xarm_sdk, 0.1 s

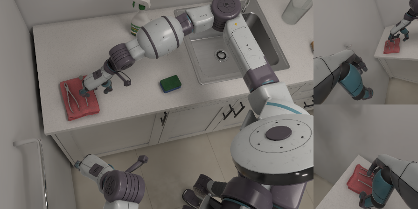R 749 -59 118, 2 2 -100, 68 73 3, 38, tips 22 18 144, 22 99 145, 9 54 92. L 501 249 305, -1 0 -100, -100 0 1, 60, tips 21 -18 153, 30 -98 155, 5 -98 154. Camera 322 365 1300, 13 -40 -91, -86 -50 10
right.set_servo_cartesian([748.5, -59.4, 117.9, 178.2, 0.1, 136.8])
right.set_gripper_position(270)
right.move_thumb(22.3, 18.0, 143.6)
right.move_index(22.3, 98.5, 144.5)
right.move_middle(9.0, 53.8, 92.3)
left.set_servo_cartesian([500.5, 249.1, 305.3, 179.5, 0.0, -90.3])
left.set_gripper_position(431)
left.move_thumb(21.5, -17.6, 153.3)
left.move_index(29.8, -98.3, 154.6)
left.move_middle(5.4, -98.4, 154.4)

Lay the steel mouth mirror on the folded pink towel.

right.set_servo_cartesian([702.1, -54.4, 144.9, 178.7, -0.2, 136.9])
right.set_gripper_position(274)
right.move_thumb(22.5, 17.1, 143.7)
right.move_index(21.8, 98.8, 145.3)
right.move_middle(9.0, 53.8, 92.4)
left.set_servo_cartesian([500.4, 249.3, 305.3, 179.5, 0.0, -90.3])
left.set_gripper_position(433)
left.move_thumb(21.5, -18.4, 153.1)
left.move_index(29.5, -98.7, 154.6)
left.move_middle(5.3, -98.3, 154.3)
